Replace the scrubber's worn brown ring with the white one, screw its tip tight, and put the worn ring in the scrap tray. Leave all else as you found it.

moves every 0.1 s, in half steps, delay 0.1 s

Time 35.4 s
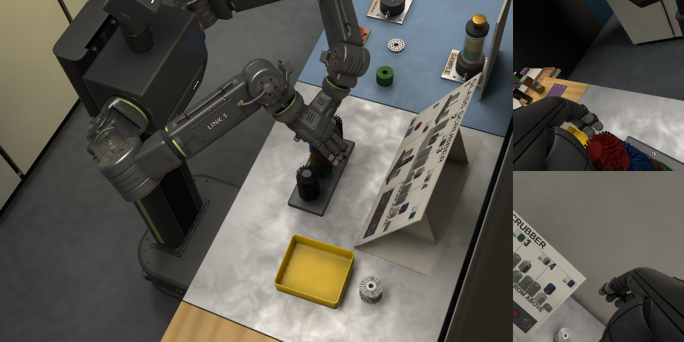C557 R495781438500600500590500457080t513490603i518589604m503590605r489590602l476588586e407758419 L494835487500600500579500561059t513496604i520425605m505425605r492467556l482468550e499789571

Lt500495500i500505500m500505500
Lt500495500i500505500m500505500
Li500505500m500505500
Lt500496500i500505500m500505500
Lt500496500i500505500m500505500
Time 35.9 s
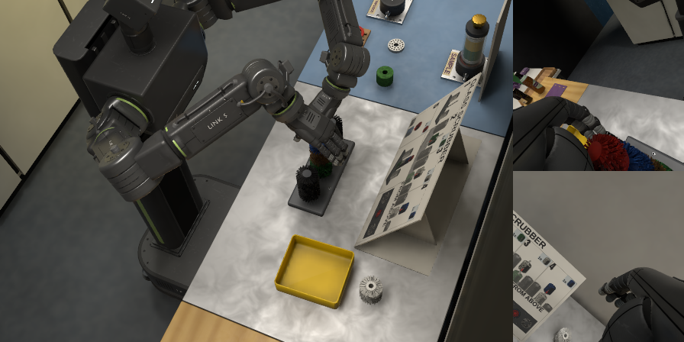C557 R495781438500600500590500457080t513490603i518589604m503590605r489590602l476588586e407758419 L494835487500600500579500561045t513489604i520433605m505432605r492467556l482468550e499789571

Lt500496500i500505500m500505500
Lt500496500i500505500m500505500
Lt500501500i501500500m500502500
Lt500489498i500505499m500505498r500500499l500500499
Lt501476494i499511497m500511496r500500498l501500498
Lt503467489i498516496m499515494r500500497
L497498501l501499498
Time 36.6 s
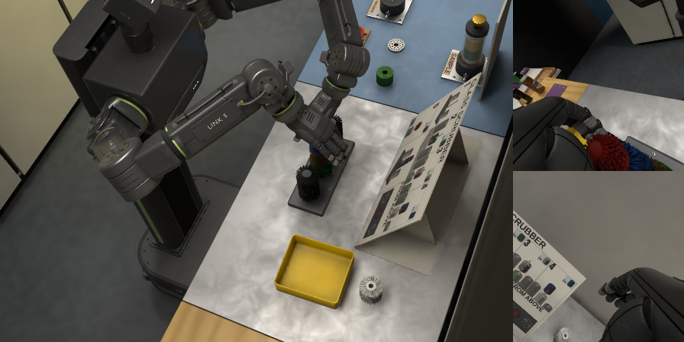C557 R495781438500600500590500457080t513490603i518589604m503590605r489590602l476588586e407758419 L494835487500600500579500561035t513485604i520438605m505437605r492467554l482468549e499789571

Lt502468490i498517496m499516495r500500498l501500498
Lr500500498
Lr500500498l500500498
Lt503468489r500500498l500500498
hold
Lr500500498l500499498
hold
hold
Lt502468489r500499499l500499499
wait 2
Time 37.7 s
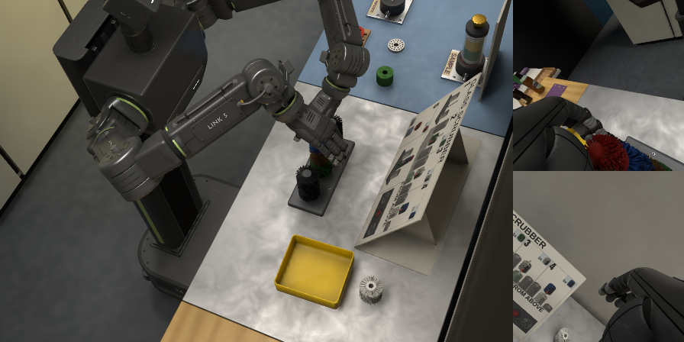C557 R495781439500600500590500457080t513490603i518589604m503590605r489590602l476588586e407758419 L494835487500600500579500561034t513484604i520439605m504438605r492466548l482466543e499789571

L497498501500496500500
L497498501500492500500r499499499
L497498501500486500500
L497498501500482500500
L496498500500478500500
L496498500500478500500
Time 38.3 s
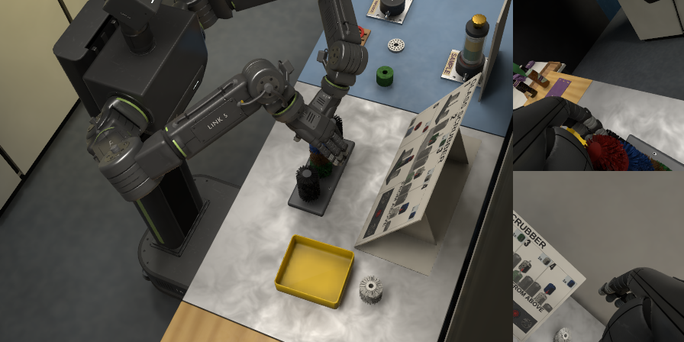C557 R495781438500600500590500457080t513490603i518589604m503590605r489590602l476588586e407758419 L494835487500600500575500567034t512484604i520439605m504438605r491465548l482465543e499788573

L497498501500476500500
L497498501500476500500
L497498501500480500500e495488511
L497498501500484500500
hold
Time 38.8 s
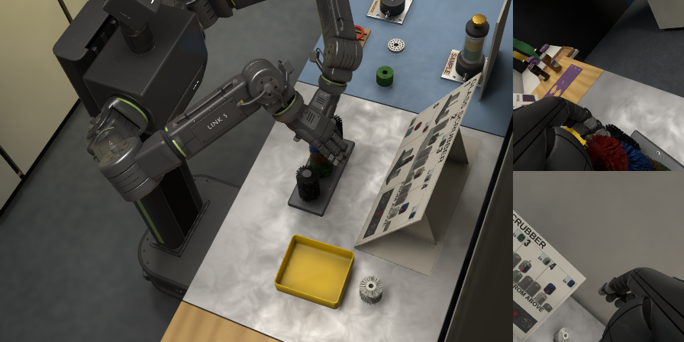C557 R495781438500600500590500457080t513490603i518589604m503590605r489590602l476588586e407758419 L494835487500600500564500577034t511484604i520439605m504438605r491465548l482465543e498787576

Lt506468489r500499499
hold
hold
L497500501500492500500
L497500501498484499500
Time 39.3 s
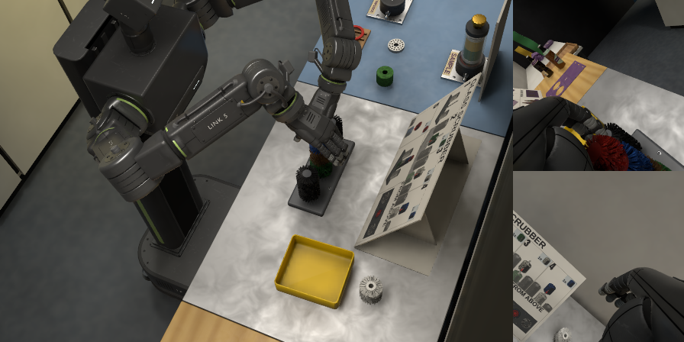C557 R495781438500600500590500457080t513490603i518589604m503590605r489590602l476588586e407758419 L494835487500600500561500579034t512484604i520439605m504438605r491464547l482465543e498786576

L497500501498474499500
L497500501500464500500
L497500501500454500500
L497500501500444500500e485462520
L497498501500440500500
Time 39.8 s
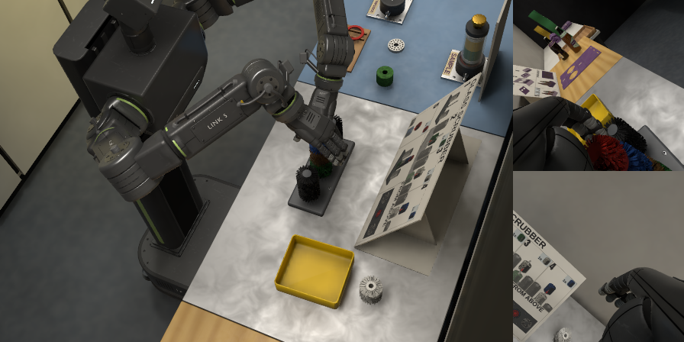C557 R495781438500600500590500457080t513490603i518589604m503590605r489590602l476588586e407758419 L494835487500600500542500591034t513484604i520439605m504438605r491464547l482465543e497784579

L497498501500436500500
L497498501500436500500
L497498501498434499500e468428493
L497498503498434499500
L497498503498436499500e470440483
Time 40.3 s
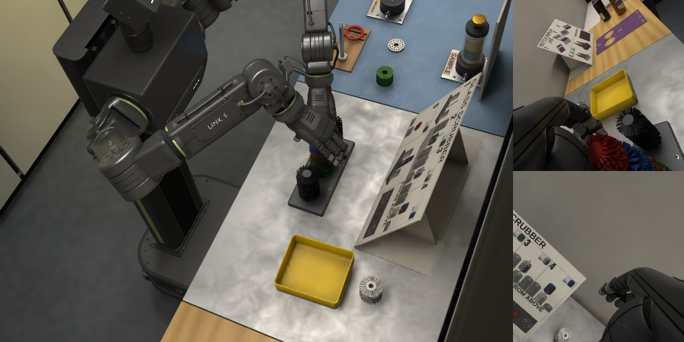C557 R495781438500600500590500457080t513490603i518589604m503590605r489590602l476588586e407758419 L494835487500600500500500600034t513484604i520439605m504438605r491464547l482465543e492773582

L497498501500436500500e485466485
L497498501500436500500
L499498502500434500500
L497498501501434498500
L497498501501434498500
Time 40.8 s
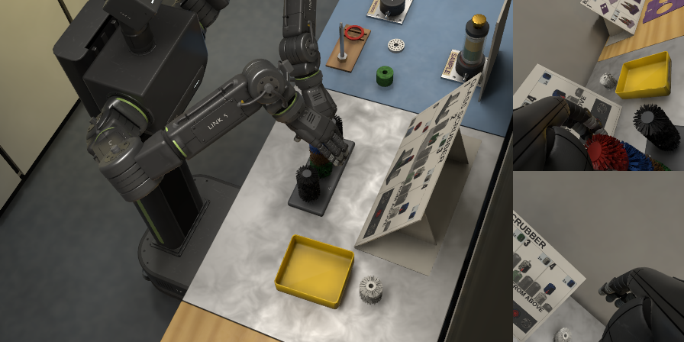C557 R495781438500600500590500457080t513490603i518589604m503590605r489590602l476588586e407758419 L494834487500600500457500590034t513484604i520438605m504438605r491464547l482465543e488764579

L497498503501434498500
L497498503498434499500
L497498503498434499500
L497500503500434500500
L497500503501434498500
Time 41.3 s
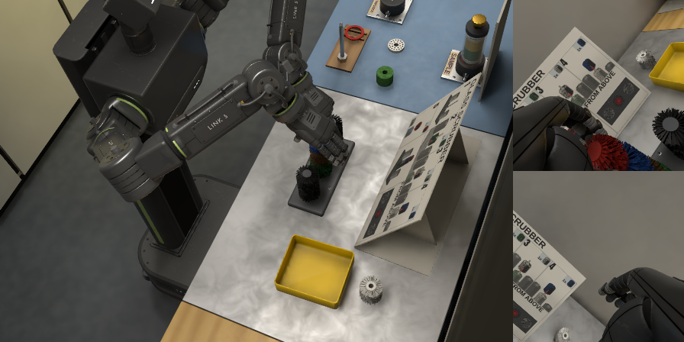C557 R495781438500600500590500457080t513490603i518589604m503590605r489590602l476588586e407758419 L494834487500600499422501562034t513484604i520438605m504438605r491464547l482465543e486759571

L495500502501434498500e483482437
L495500502501434498500
L497500503500434500500e472476432
L497500503502434501500t502469489i497518495m501516494
L497500503502434501500
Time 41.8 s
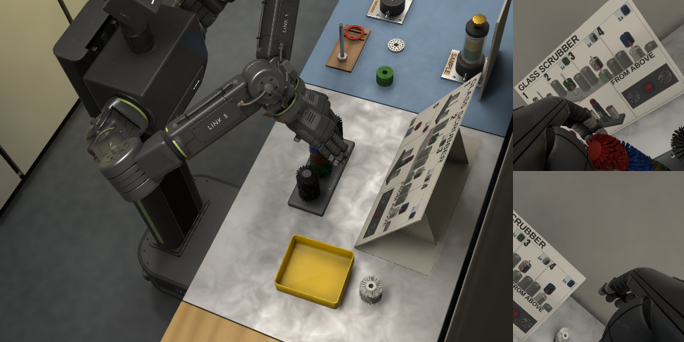C557 R495781438500600500590500457080t513490603i518589604m503590605r489590602l476588586e407758419 L494834487501600499402501522034t514484604i520438605m504438605r491464547l482465543e482755560

L497500503502434501500
L496500505500440500500e475490442
L494498504500448500500e467484445
L494498504501460498500
L494498504502470501500
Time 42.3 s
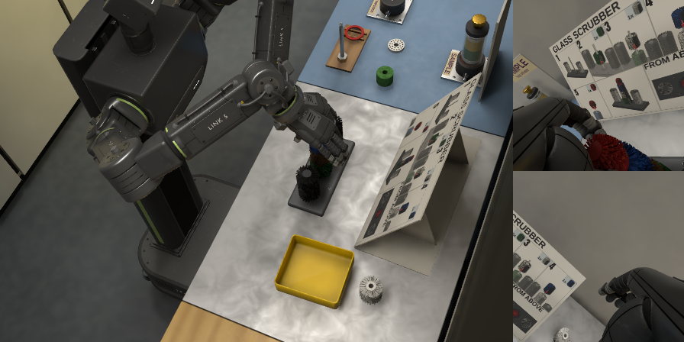C557 R495781438500600501590500457080t513490603i518589604m503590605r489590602l476588586e407758419 L494834487501600499402501480034t513484604i519438605m506438605r491464547l482465543e477752548

L495498502502482501500
L496496505
hold
hold
hold
L495496502500500500500
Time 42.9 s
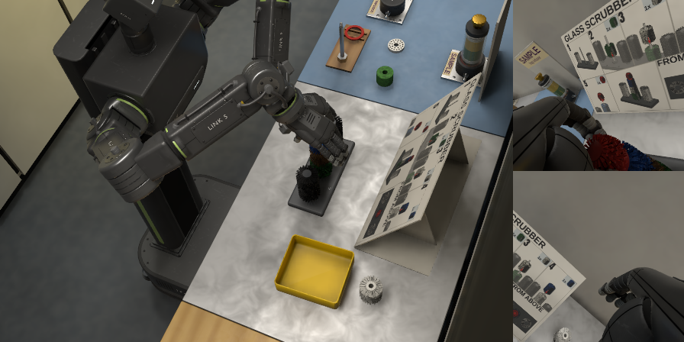C557 R495781438500600501590500457080t513490603i518589604m503590605r489590602l476588586e407758419 L494834487501600500405501470034t514484604i519438605m506438605r491464547l482465543e474751545

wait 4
L497498503500500500500
hold
hold
hold
Lt500480495i499511498m500510497
Lt500497500i500502500m500502500
Lt500501500i500499500m500499500
Lt500501500i500499500m500499500
Lt500501500i499498500m500498500
Lt500502500i499498500m500498500
Lt500508500i500493500m500493500r500500501l500500501
Lt499508500i500490500m500492500r500501503l500501503
Lt499506500i501494500m500494500r500503504l501502504
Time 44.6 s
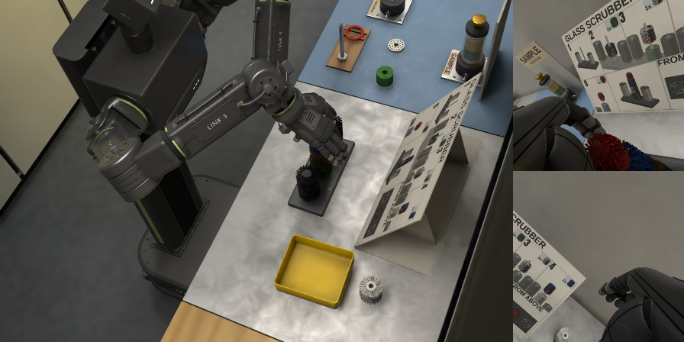C557 R495781438500600500590500457080t513490603i518589604m503590605r489590602l476588586e407758419 L494834487501600500405501470043t514488605i519433606m506433606r491464547l482465543e474751545

Lt499502500m500498500r500501505l500501504
Li501501500
Lr500500503l500500503
L497500503500504500500r500500502
L497500503500514500500r500500502
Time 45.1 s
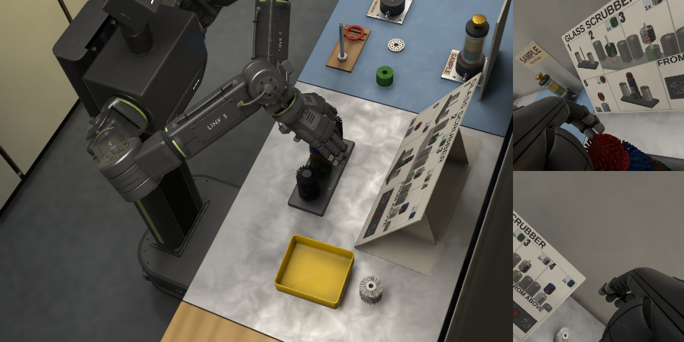C557 R495781438500600500590500457080t513490603i518589604m503590605r489590602l476588586e407758419 L494834487501600500405501470054t513494605i520427606m506428606r491466553l482467548e474751545

L497500503500528500500r500500502
L499500502500544500500
L499500502500562500500
L499498502500578500500e520502565
L498498504500592500500
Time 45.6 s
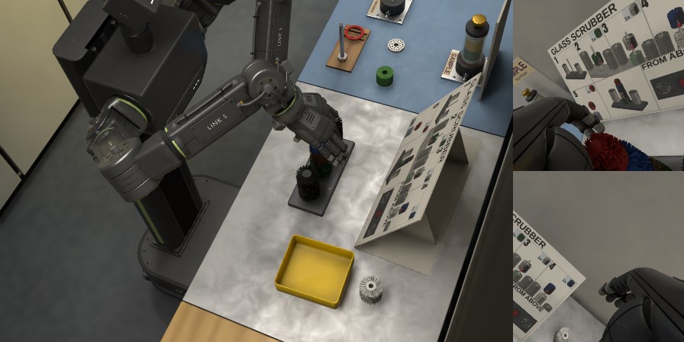C557 R495781438500600501590500457080t513490603i518589604m503590605r489590602l476588586e407758419 L494835487501600500400501490054t513494605i520427606m506428606r492466556l482467550e476751549

L498498504500600500500e528514588
L498500504500602500500
L497500503499604502500e541544598
L498500504499604502500
L498498504499604502500
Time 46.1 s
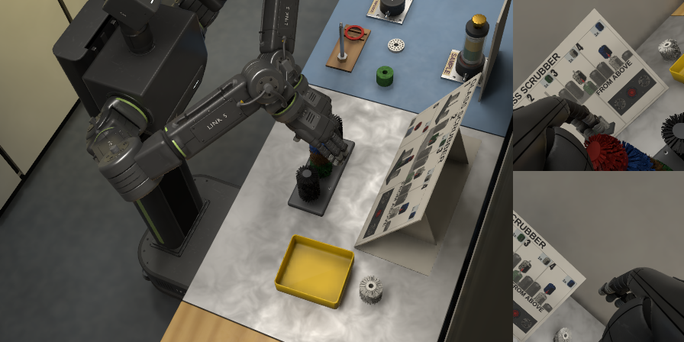C557 R495781438500600500590500457080t513490603i518589604m503590605r489590602l476588586e407758419 L494835487501600501416500554054t513494605i520427606m506428606r492466556l482467550e482754565

L500496504498604499500
L501496503498604499500
L500496500497604501500
L500496500497604501500
L500498500497604501500
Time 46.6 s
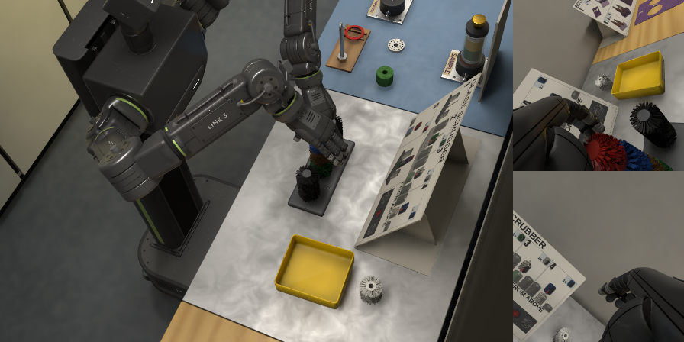C557 R495781438500600500590500457080t513490603i518589604m503590605r489590602l476588586e407758419 L494835487501600502473499596054t513494605i520427606m506428606r492466556l482467550e489765580

L499498502497604503500
L499500502497604503500
L497498501498604504500e532576461
L496498500499602502500
L496498498499592502500e518540442
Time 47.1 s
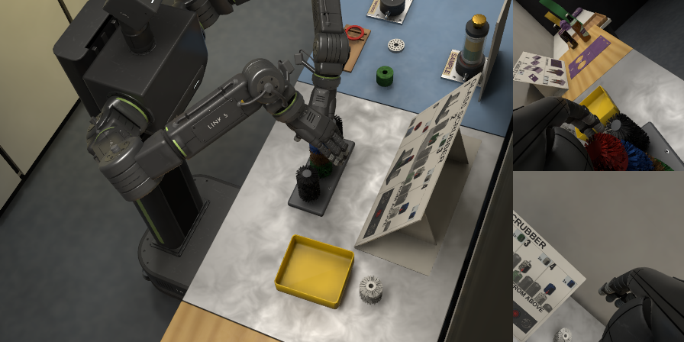C557 R495781439500600500590500457080t513490603i518589604m503590605r489590602l476588586e407758419 L494834487501600501542499591054t513494605i520427606m506428606r492466556l482467550e497784580

L496498498499578502500e512520442
L496500498499560502500
L496498500500542500500
L496498500500524500500
L497498501
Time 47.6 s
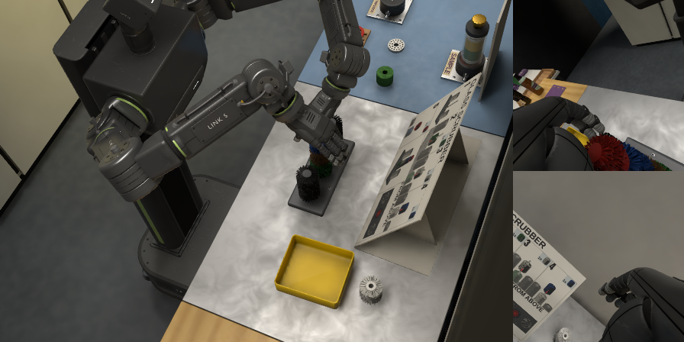C557 R495781438500600500590500457080t513490603i518589604m503590605r489590602l476588586e407758419 L494834487500600500582500558054t513494605i520427606m506428606r492466556l482467550e499789570

hold
hold
hold
Lt500496500i500502500m500505500
Lt500495500i500503500
Lm500505500
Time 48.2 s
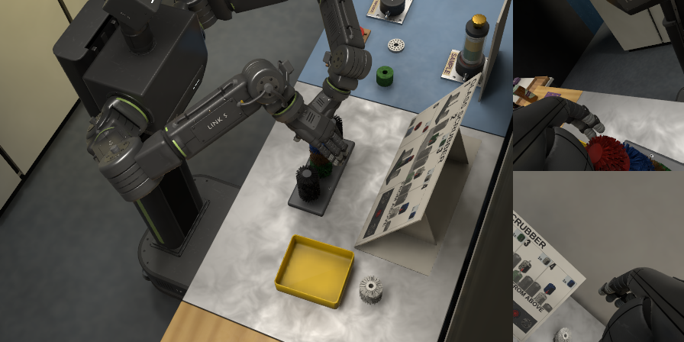C557 R495781438500600500590500457080t513490603i518589604m503590605r489590602l476588586e407758419 L494834487500600500584500554053t513493605i520428606m506428606r492466556l482467550e499789569

Lt500496500i500503500m500506500
Lt500496500i500504500m500506500
Lt500496500m500506500
Lt500496500i500505500m500506500
Lt500501500i500506500m500501500
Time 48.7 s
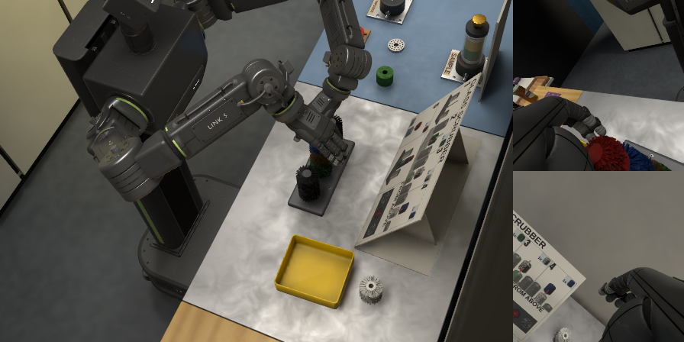C557 R495781438500600500590500457080t513490603i518589604m503590605r489590602l476588586e407758419 L494834487500600500584500554041t513488605i520433606m506437606r492466556l482467550e499789569

Li500506500m500500499
Li500507500
Lt500497500i500503499m499504499
Lt501486498i499507498m499509498r500500498l500500499
Lt501478496i498511497m499512497l501500498
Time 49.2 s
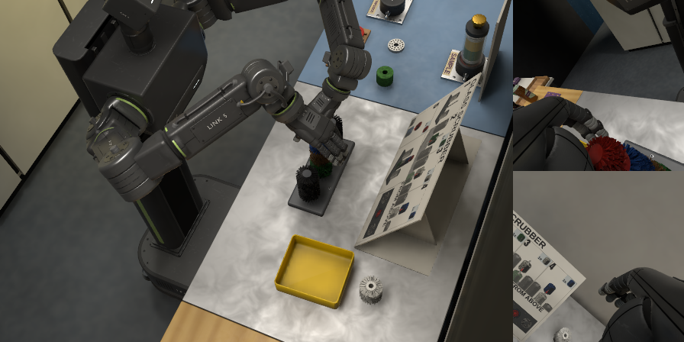C557 R495781438500600500590500457080t513490603i518589604m503590605r489590602l476588586e407758419 L494834486500600500584500554038t513488605i520439606m505438605r492466556l482467550e499789569

Lt501480496m500510497r500500497
Ll501499498
Lr500500498l501500498
Lr500500498l500500498
Lr500500498l500500498
hold
Lr500500498l500500498
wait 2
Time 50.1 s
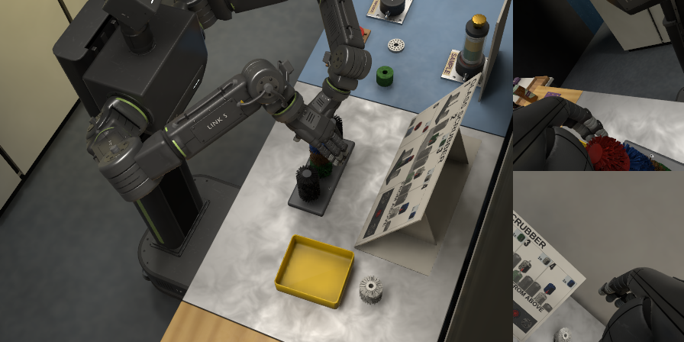C557 R495781438500600500590500457080t513490603i518589604m503590605r489590602l476588586e407758419 L494834486500600500584500554035t512486605i520440605m505439605r492466550l482467545e499789569

L499500502500492500500m500510497r500499498l500499499
L499500502500482500500
L499500502500468500500
L499498502498454499500t502479495i499512497m500511496r500499499l500499499e494486534
L499498502498440499500t502476494i499513497m500513496
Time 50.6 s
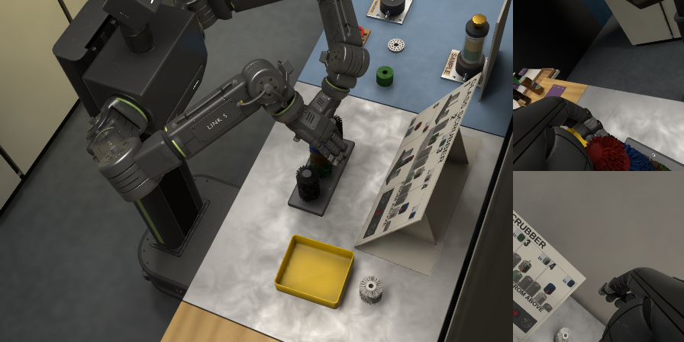C557 R495781438500600500590500457080t513490603i518589604m503590605r489590602l476588586e407758419 L494834486500600500578500563035t512486605i520440605m505439605r492466548l482466543e499789571

L499498502498428499500t502474493i498514496m500514495e485464546
L498498504500420500500r500499499
L498498504500416500500
L498498504500416500500
L498498504498416499500e469428517
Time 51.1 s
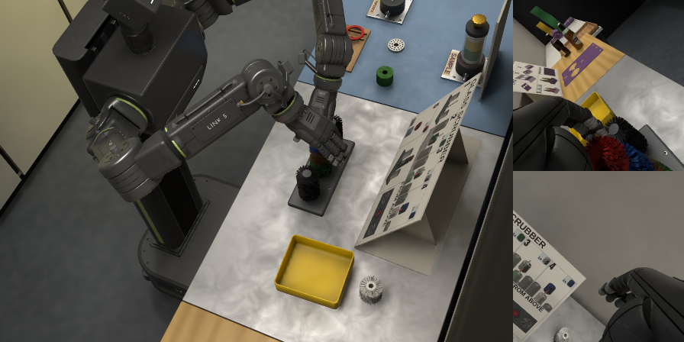C557 R495781438500600501590500457080t513490603i518589604m503590605r489590602l476588586e407758419 L494834486500600501538499593034t511485604i521440605m505438605r492464547l482465542e496782579

L498498504498416499500
L498500504498416499500e461414490
L496500505497416501500e469436485
L497500503498416499500e478454480
L497500503498416499500t504475493
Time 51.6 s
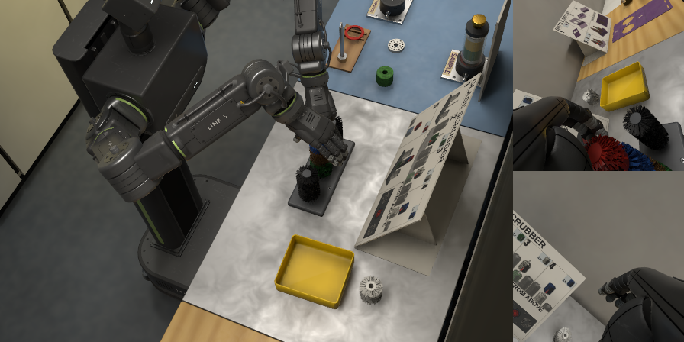C557 R495781438500600501590500457080t513490603i518589604m503590605r489590602l476588586e407758419 L494834487500600500481500598034t511485604i521439605m505438605r492464547l482465542e490767581

L497498503498416499500
L497498503498414499500
L496500505500414500500e483466443
L496500505500414500500
L496500505501414498500
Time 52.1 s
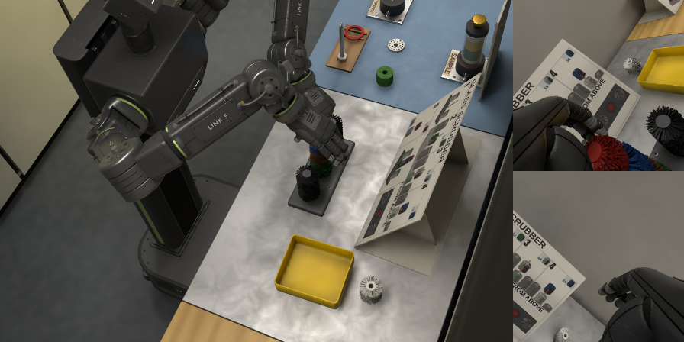C557 R496781438500600500590500457080t513490603i518589604m503590605r489590602l476588586e407758419 L494834487500600500430500572034t512484604i521439605m505438605r492464547l482465542e486760574

L496500505501414498500e481472422
L496500505501416498500t504476493i497516496m499516494
L496500505501416498500e470472416
L494500504500416500500
L494500504500424500500e471484425
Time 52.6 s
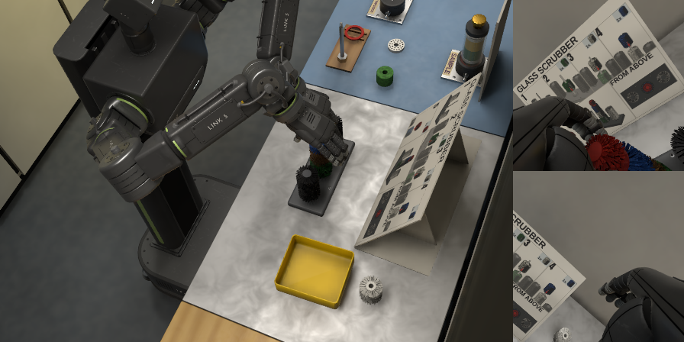C557 R495781438500600500590500457080t513490603i518589604m503590605r489590602l476588586e407758419 L494834487500600500402500522034t514484604i520438605m504438605r492464547l482465542e482754560

L494500504500434500500
L494500504501448498500
L495498502503460499500t500477494
L493496501502474501500e488498473
hold
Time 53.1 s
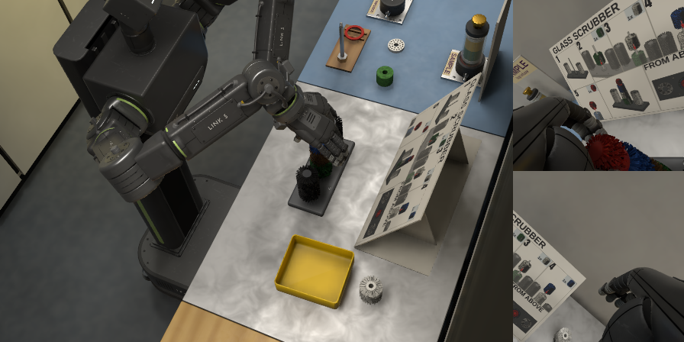C557 R495781438500600500590500457080t513490603i518589604m503590605r489590602l476588586e407758419 L494834487501600500402501482034t515484604i520438605m504438605r492464547l482465542e477752549

hold
L494496504e492494494
Lt499476494m501515495e493496495
hold
hold
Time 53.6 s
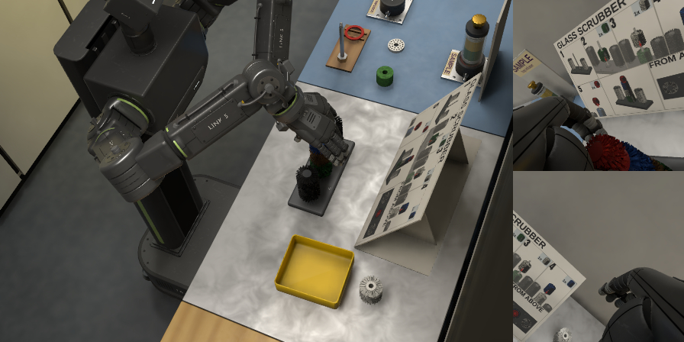C557 R496781438500600500590500457080t513490603i518589604m503590605r489590602l476588586e407758419 L494834487500600500402500478034t514485604i520438605m505438605r492464547l482465542e475751547

hold
L493496501
Lt498476493
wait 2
L497498503
hold
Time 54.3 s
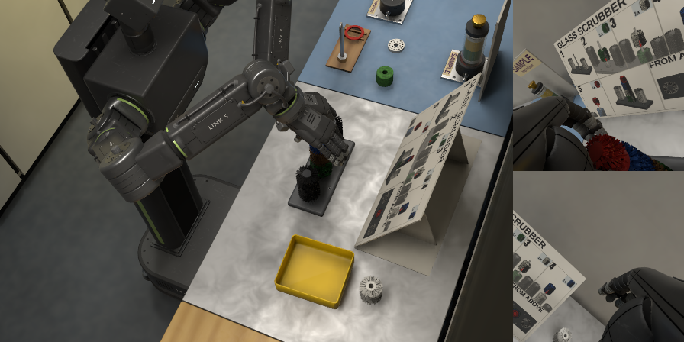C557 R496781438500600500590500457080t513490603i518589604m503590605r489590602l476588586e407758419 L494834487500600500402500478034t513484604i520438605m505438605r492464547l482465542e475751547

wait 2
Lt498485497i499510498m500510497
Lt500497500i500502500m500502500
Lt500501500i500499500m500499500
Lt500501500i500498500m500498500
Lt500501500i499498500m500498500
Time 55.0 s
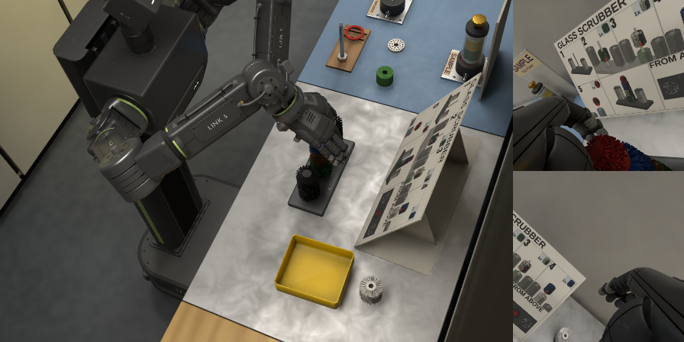C557 R495781438500600500590500457080t513490603i518589604m503590605r489590602l476588586e407758419 L494834487500600500402500478037t514486605i521437606m505437606r492464547l482465542e475751547

Lt500502500i499498500m500498500
Lt500506500i499494500m500493500r500500501l500501502
Lt499507499i500491499m500492499r500501503
Lt499505500i500494500m500494500r500502506l501502505
Lm500498500l500500503
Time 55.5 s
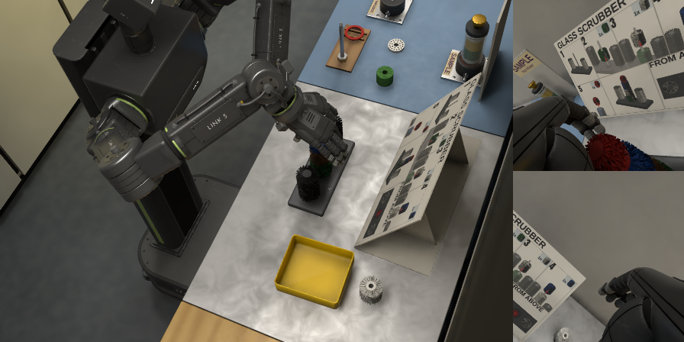C557 R495781438500600500590500457080t513490603i518589604m503590605r489590602l476588586e407758419 L494834487500600500402500478051t513492604i520429605m505429605r492465549l481466544e475751547

Ll500500502
Li500501500r500500502l500500501
Lr500500503l501501503
L497500501
L497500501500504500500
L497502501500516500500l500500501
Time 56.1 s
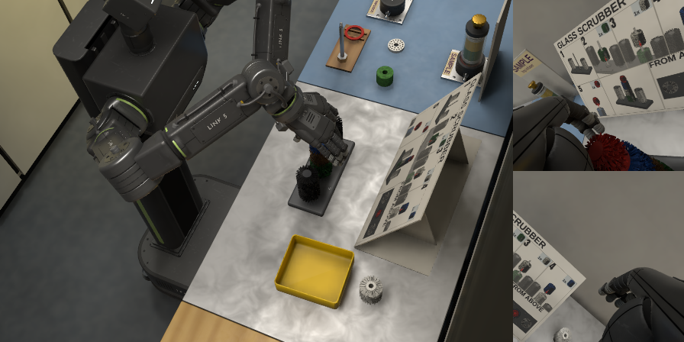C557 R495781438500600500590500457080t513490603i518589604m503590605r489590602l476588586e407758419 L494834487500600500402500478053t512494605i520428606m505428606r492466555l482467549e475751547

L497500503500530500500
L497500503498548499500
L498498504498566499500
L498498504500584500500e522506572
L498498504500598500500
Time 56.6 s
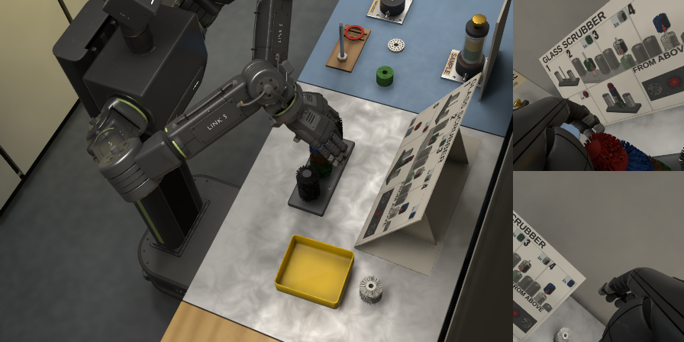C557 R495781438500600501590500457080t513490603i518589604m503590605r489590602l476588586e407758419 L494834487500600500400500501053t512494605i520428606m505428606r492466555l482467550e477751552

L499500502500608500500
L497498501498612499500
L499500502498612499500e545560599
L498498504498612499500
L500498504498612499500
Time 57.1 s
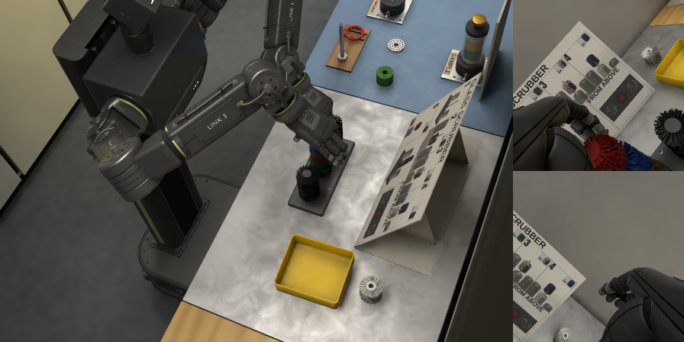C557 R495781438500600500590500457080t513490603i518589604m503590605r489590602l476588586e407758419 L494834487500600501425500567053t512494605i520428606m505428606r492466555l482467550e484757570

L501496503498612499500
L500498500497612501500
L500498500497612501500
L500498500497612501500
L500498500497612503500
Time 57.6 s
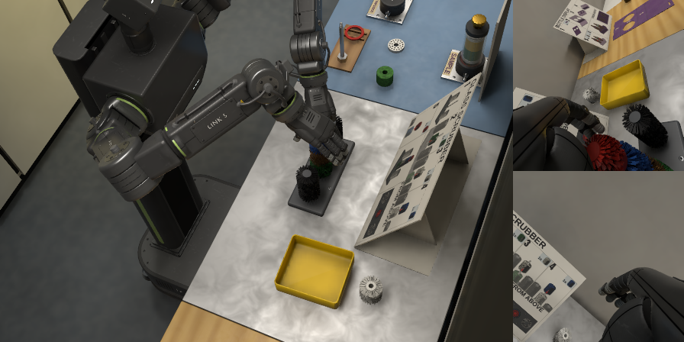C557 R495781438500600500590500457080t513490603i518589604m503590605r489590602l476588586e407758419 L494834487501600501493499600053t512494605i520428606m505428606r492466555l482467550e492771582

L498498499498614504500e534582465
L498498499498610504500
L496498498498600504500
L496498500499584502500e513528443
L496498500499564502500
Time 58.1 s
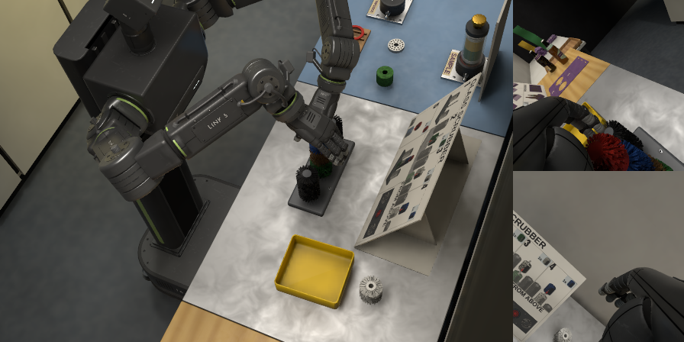C557 R495781438500600500590500457080t513490603i518589604m503590605r489590602l476588586e407758419 L494834487500600500563499578053t512494605i520428606m505428606r492466555l482467550e498787576

L497498501500546500500
L497498501500526500500
hold
hold
hold
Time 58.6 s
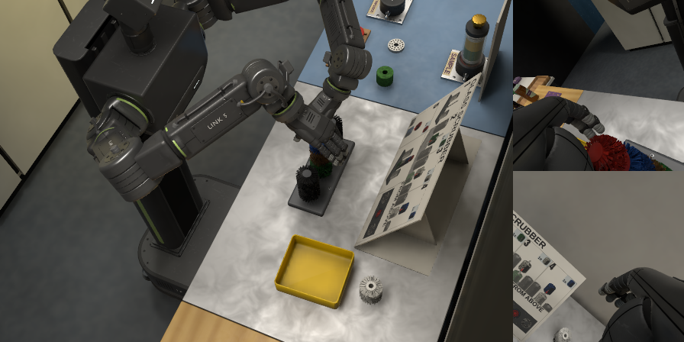C557 R495781438500600500590500457080t513490603i518589604m503590605r489590602l476588586e407758419 L494834486500600500584500554053t512494605i520428606m505428606r492466555l482467550e499789569

hold
Lt500496500i500504500m500505500
hold
Lt500496500i500504500m500505500
Lt500496500i500505500m500505500
Lt500496500i500505500m500506500
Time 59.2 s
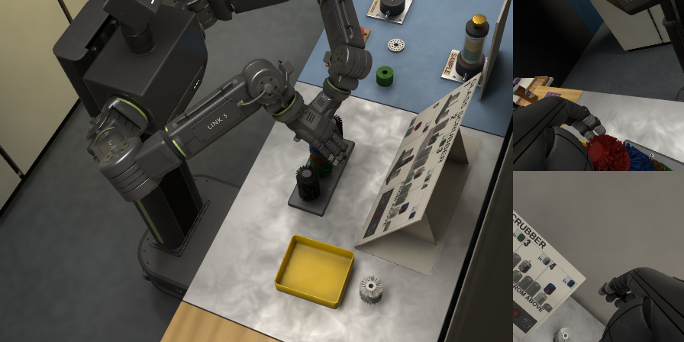C557 R495781438500600500590500457080t513490603i518589604m503590605r489590602l476588586e407758419 L494834486500600500584500554045t513490605i520432606m505433606r492466555l482467550e499789569

Lt500496500i500505500m500506500
Lt500496500i500506500m500506500
Lt500501500i500506500m500501500
Lt500498500i500502500m500503499
Lt501486497i499506498m500507497r500500499l500500499
Lt501478495i499509497m500510496r500500497l500500498
Li499509498m500510497l501500498
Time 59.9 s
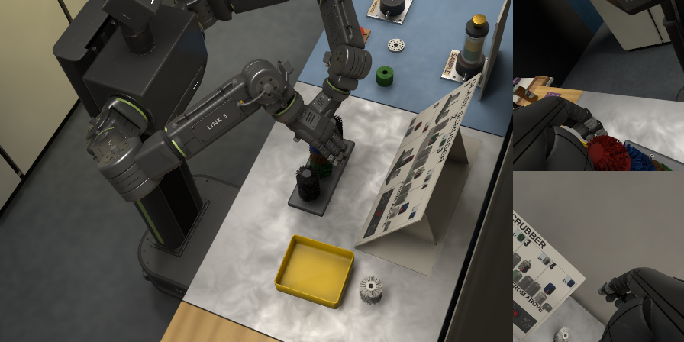C557 R495781438500600500590500457080t513490603i518589604m503590605r489590602l476588586e407758419 L494834486500600500584500554037t513487605i520439606m505438606r492466555l482467550e499789569

Li499510498m500511497l501500498
Lr500500498l501500498
Lr500500498
hold
Lr500500498l500500498
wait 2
L497498501500492500500r499499498l500499498
